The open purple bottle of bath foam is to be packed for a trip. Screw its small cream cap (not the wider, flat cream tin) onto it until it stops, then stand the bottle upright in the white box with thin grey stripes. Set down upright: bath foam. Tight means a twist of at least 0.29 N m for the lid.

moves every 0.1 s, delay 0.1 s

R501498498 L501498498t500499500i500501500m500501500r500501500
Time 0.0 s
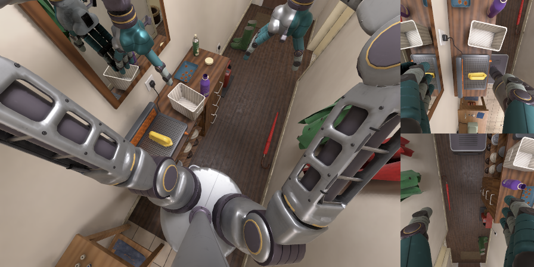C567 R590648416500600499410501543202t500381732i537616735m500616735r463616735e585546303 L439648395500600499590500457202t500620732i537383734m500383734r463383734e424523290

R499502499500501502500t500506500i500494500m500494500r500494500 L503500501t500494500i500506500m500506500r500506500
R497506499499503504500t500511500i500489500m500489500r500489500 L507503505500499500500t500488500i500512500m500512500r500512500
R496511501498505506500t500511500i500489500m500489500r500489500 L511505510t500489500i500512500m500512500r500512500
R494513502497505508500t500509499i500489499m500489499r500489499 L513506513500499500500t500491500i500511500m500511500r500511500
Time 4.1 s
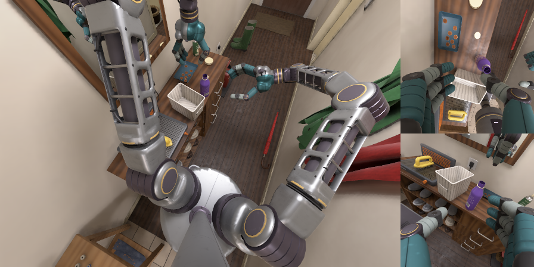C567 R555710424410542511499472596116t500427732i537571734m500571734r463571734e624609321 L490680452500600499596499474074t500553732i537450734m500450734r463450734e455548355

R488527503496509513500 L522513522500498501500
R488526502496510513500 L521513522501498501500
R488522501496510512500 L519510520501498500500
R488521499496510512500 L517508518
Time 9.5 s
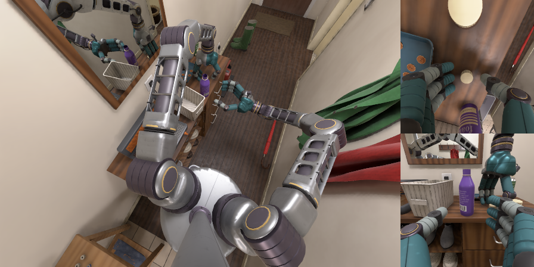C567 R538738428409499542542500591116t500427732i537571734m500571734r463571734e632656315 L514748480500600499598499482074t500553732i537450734m500450734r463450734e480607387

hold
L500500498500500500500
Li500499500m500499500
Lt500498500i500502500m500502500r500502500
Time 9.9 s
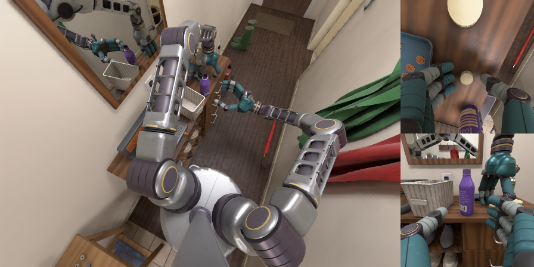C567 R538738429409499542542500591116t500427732i537571734m500571734r463571734e632656315 L514749480500600499598500483074t500553732i537450734m500451734r463451734e480607387

Lt500492500i500508500m500508500r500508500
L499499498t500489500i500511500m500511500r500511500
Lt500489500i500511500m500511500r500511500
Lt500489500i500511500m500511500r500511500
Lt500489500i500511500m500511500r500511500
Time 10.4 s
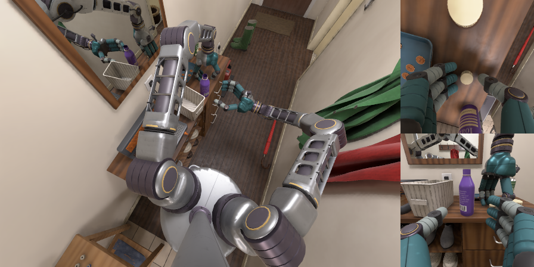C567 R538738429409499542542500591116t500427732i537571734m500571734r463571734e632656315 L514749480500600499598500483056t500544732i537460734m500460734r463460734e480607387

L500499498t500489500i500510500m500510500r500510500
Lt500496500i500504500m500504500r500504500
Lt500496500i500503500m500503500r500503500
L499499498t500496499i500501500r500501500
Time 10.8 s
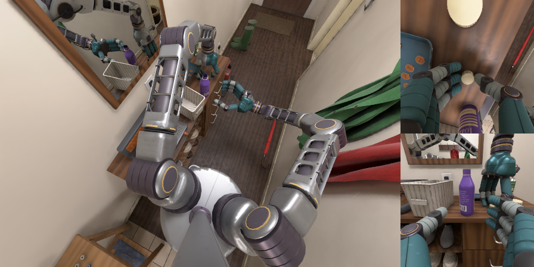C567 R538738429409499542542500591116t500427732i537571734m500571734r463571734e632656315 L514749480500600499598499483035t500534732i537472734m500471734r463471734e480607387

Lt500487496i500505498m500506498r500505498
Lt500480493i500509497m500511497r500509497
L500496498t500479492i500509497m500512496r500509497
L499493498i500508498m500516495r500508498
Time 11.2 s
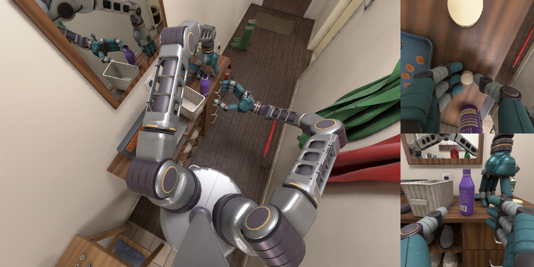C567 R538738428409499542542500591116t500427732i537571734m500571734r463571734e632656315 L514749480500600499598500483032t500530731i537476733m500470734r463476733e480607387

L499487499t500486495m500519494
L500482500t500491497i500501500m500517495r500501500
L500476499t500493499i500498501m500516496r500498501
L500473498t500495499m500515496
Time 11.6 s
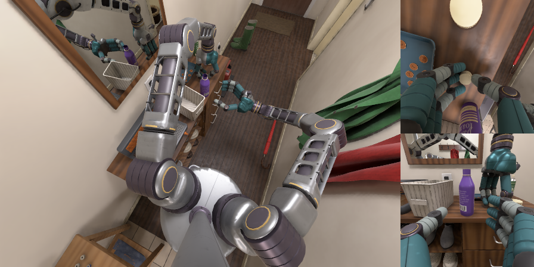C567 R538738428409499542542500591116t500427732i537571734m500571734r463571734e633656315 L514745480500600499598500483031t500525729i537484731m500466736r463483731e480604386

L501470498t500496499i500497501m500514496r500497501
L502469497t500497499i500496501m500512496r500496501
L501466498500497500500t500499500i500496502m500511497r500496502
L499464498500494500500t500499500
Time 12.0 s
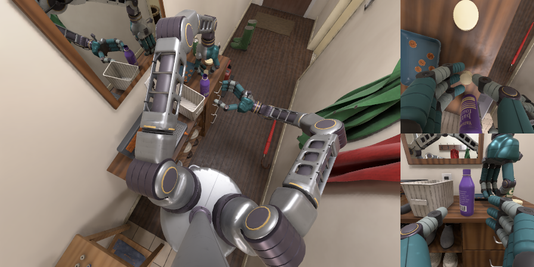C567 R538738428409499542542500591116t500427732i537571734m500571734r463571734e632656315 L514734480500600500598500483032t500528730i537480732m500468735r463480732e479597384

R499498499 L498463499499492501500m500513497e500493498
R498497500 L499462499499491501500m500511497
R496497501 L499462498499490500500t500495499m500509498
R494497501 L499463494499489500500t500495499m500508498
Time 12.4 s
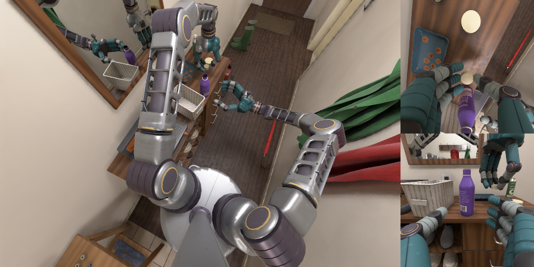C567 R538739429409499542542500591116t500427732i537571734m500571734r463571734e632656315 L513720480500600500600500493032t500531732i537478734m500471735r463477734e478589382

R491496502 L499464491499488500500t500496499i500499500
R489496503 L500465488500488500500m500507498r500499500
R488497504 L501468485500487500500t500497499
R488497505 L500472481499486501500t500498499i500499500r500498500
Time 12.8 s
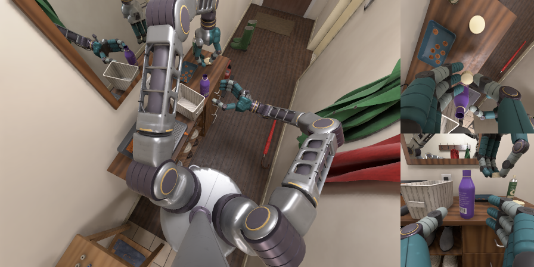C567 R534738430409499542542500591116t500427732i537571734m500571734r463571734e631656317 L513705477501600500599499511032t500531732i537477734m500471735r463477734e477579377

R487497505 L499477479499486501500m500506498
R486497505 L499481478499486501500t500497499m500508498
R485497506 L499486476499486500500t500494499i500501500m500508498r500501500
R485497506 L499490475499486500500t500492498i500502500m500509498r500503500
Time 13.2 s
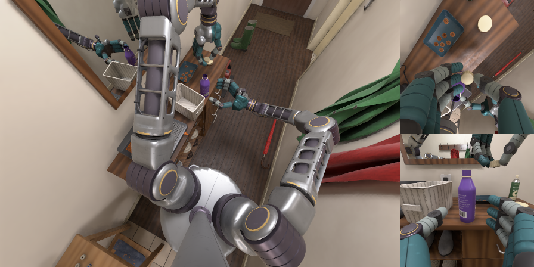C567 R529738433409498542542500591116t500427732i537571734m500571734r463571734e628657319 L513696470500600501595499531033t500532732i537476734m500471735r463476734e476567370

R485496505 L498494474498486500500t500491497m500509497
R485496505 L498496474498486501500t500493498
R486497505 L498497474499486501500t500495499m500508498r500499500
R486497505 L499497475499486501500t500497499i500499500m500507498e501492491
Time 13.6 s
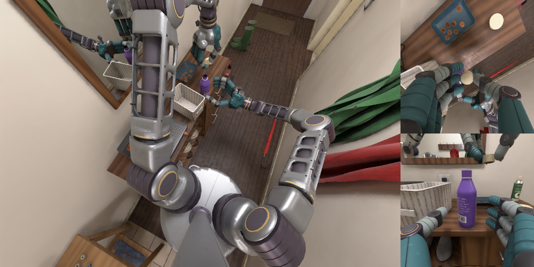C567 R523737436409498542542500591116t500427732i537571734m500571734r463571734e625658322 L512693460501600500586499551032t500531732i537478734m500471735r463478734e476558363

R487496505e490501508 L499497476499487500500t500498499i500498500r500498500
R487496505 L499498477499488500500m500506499r500498501
R488496504 L499497479499489500500t500498500i500498501
R489496503 L499497480499489501500t500496499i500500501m500507498
